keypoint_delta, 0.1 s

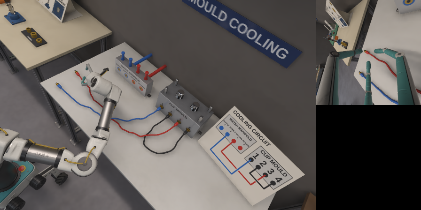R -252 923 824, -39 57 72, 27 82 -50, 44, tips 0 -28 199, 24 14 200, -24 14 199. Base. Camera 1030, 14 81 57, 98 -18 0

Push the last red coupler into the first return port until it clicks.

R472519532470505479481503484i500500500m500500500
